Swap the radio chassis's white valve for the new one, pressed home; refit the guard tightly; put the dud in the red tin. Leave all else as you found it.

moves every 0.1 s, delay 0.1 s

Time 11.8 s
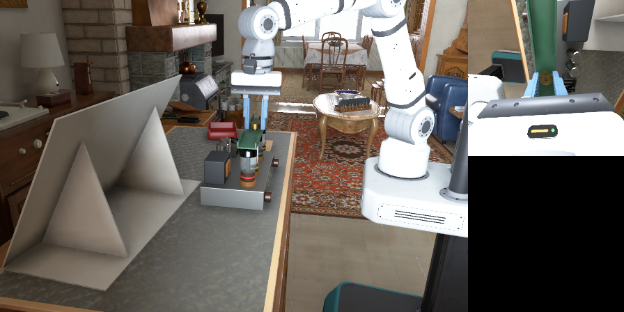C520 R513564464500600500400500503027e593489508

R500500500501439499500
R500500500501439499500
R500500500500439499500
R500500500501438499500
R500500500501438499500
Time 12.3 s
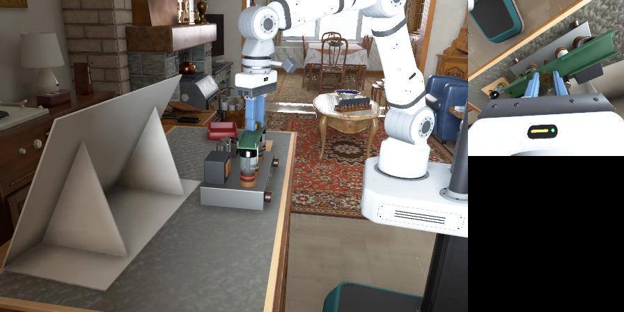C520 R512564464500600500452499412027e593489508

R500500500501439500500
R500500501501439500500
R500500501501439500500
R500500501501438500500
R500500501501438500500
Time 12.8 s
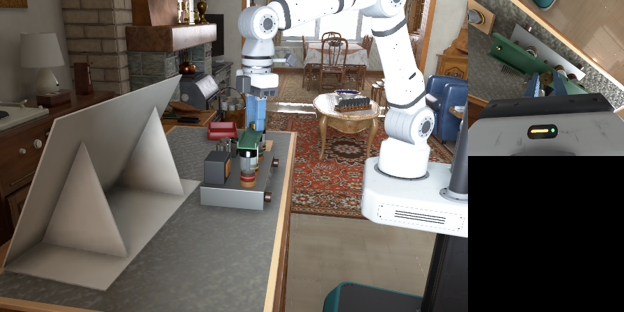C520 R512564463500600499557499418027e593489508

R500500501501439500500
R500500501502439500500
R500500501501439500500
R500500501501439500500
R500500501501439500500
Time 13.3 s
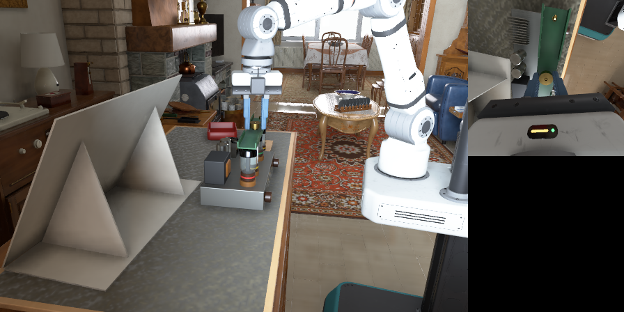C520 R513564463500600500600500504027e593489508

R500500501501438500500
R500500501500438500500
R500500501500439500500
R500499501501439500500
R500499501501443500500
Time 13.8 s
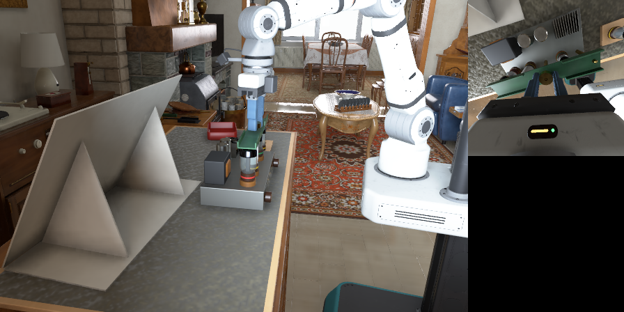C520 R513564464500600500531500595027e593489508

R500500501501463500500
R500500500501485500500
hold
hold
R500500500501501500515
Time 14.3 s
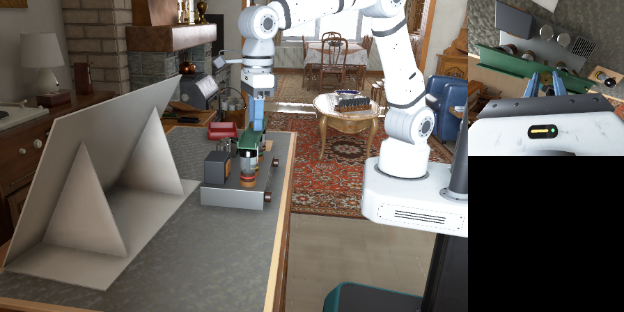C520 R513564464500600499476501597027e593489508

R500500500501505500510
R500500500500525500500
R500500500500547500500
R500499501500559500500
R500499500500561500500
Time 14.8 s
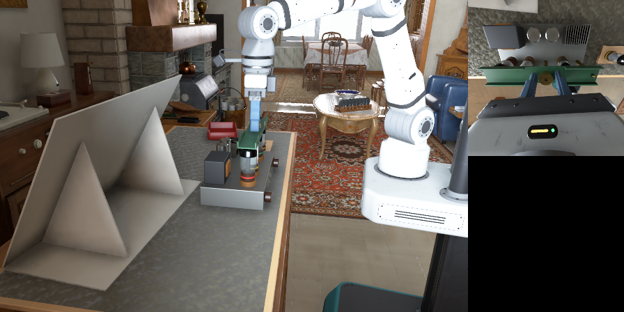C520 R513564464500600499522501598037e593489508

R500500500500561500500
R500500500500560500500
R500500500500560500500
R500500500500561500500
R500500500500561500500
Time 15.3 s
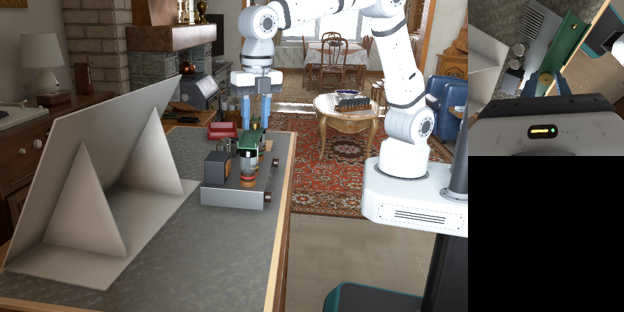C520 R512564464500600500597500525037e593489508

R500500500500561500500
R500499500500561501500
R500499500500561501500
R500500500500561500500
R500500500499561500500
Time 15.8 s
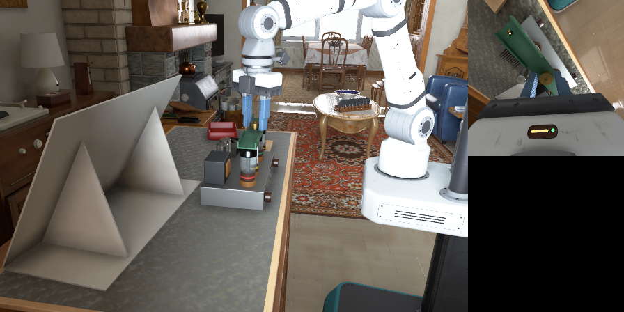C520 R512564464500600500566500425037e593489508

R500500500499561500500
R501499501500561500500
R500500500500560500500
R500500500500560501500
R500500500500561501500
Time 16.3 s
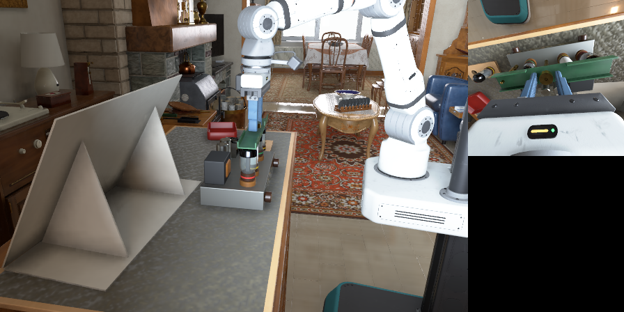C520 R512564464500600500474500403037e593489508

R500499500499561501500
R500500500499561500500
R500500500499561500500
R500500500500561500500
R500500500500561500500
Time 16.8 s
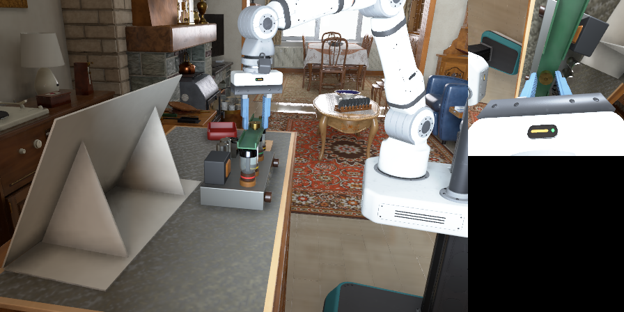C520 R512564464500600500400500490037e593489508

R500500500500561501500
R500499500500557501480
R501499500500538500500
R500500500500513500500
R500500500500480500500
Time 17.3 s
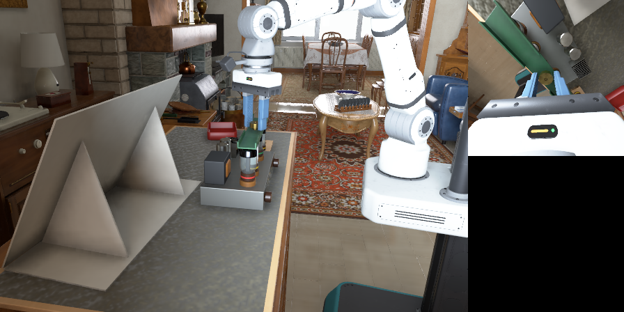C520 R513564464500600500429500571028e593489508

R500500500500454500500
R500500500500441500500
R500500500500439500500
R500500500500439500500
R500500500501439500500
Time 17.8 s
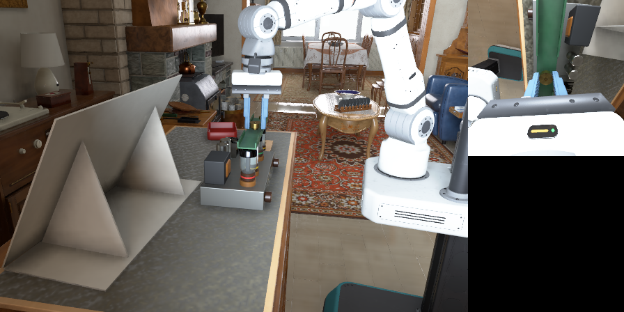C520 R512564464500600500400500492027e593489508

R500500500501438500500
R500500500501438499500
R500500500501439499500
R500500500501439499500
R500500500501439499500
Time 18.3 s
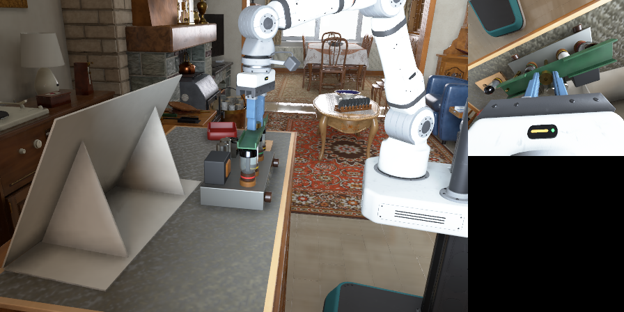C520 R512564464500600500462500407026e593489508

R500500500501439499500
R500500500501438500500
R500500501501438500500
R500500501501439500500
R500500501501439500500
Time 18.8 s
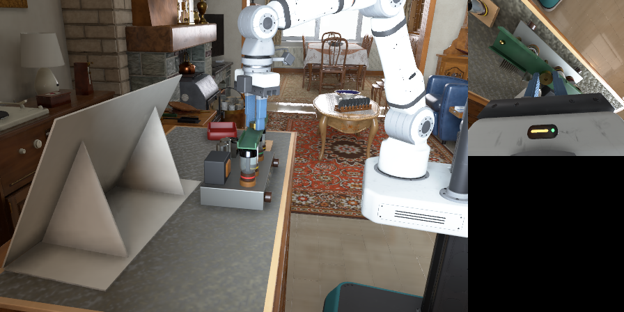C520 R512564464500600500566500425026e593489508

R500500501501439500500
R500500501501438500500
R500500501501438500500
R500500501500439500500
R500500501500439500500
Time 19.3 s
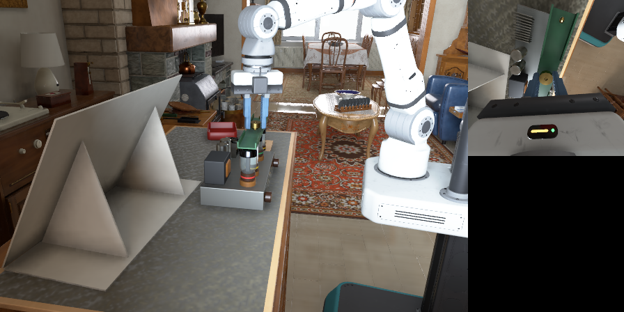C520 R513564463500600500597500526026e593489508

R500500501501439500500
R500500501501439500500
R500500501501438500500
R500500501501438500500
R500500501501443500500
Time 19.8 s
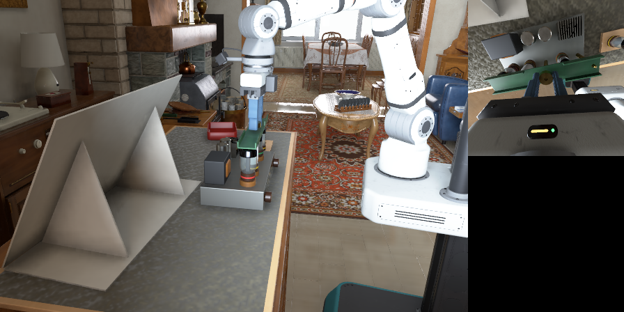C520 R513564464500600499520501598026e593489508

R500500501501464500500
R500500500501486500500
R500500500501497500500
hold
hold
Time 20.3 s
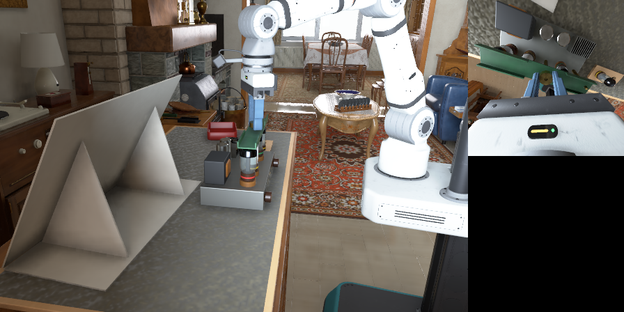C520 R513564464500600500477500597026e593489508

R500500500500501500514
R500500500500505500511
R500500500500525500500
R500499500500547500500
R500499500500558500500
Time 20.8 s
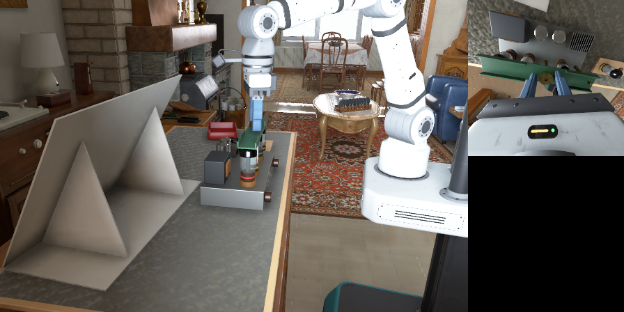C520 R513564464500600499500501600037e593489508

R500500500500560500500
R500500500500561500500
R500500500500561500500
R500500500500561501500
R500500500500561501500
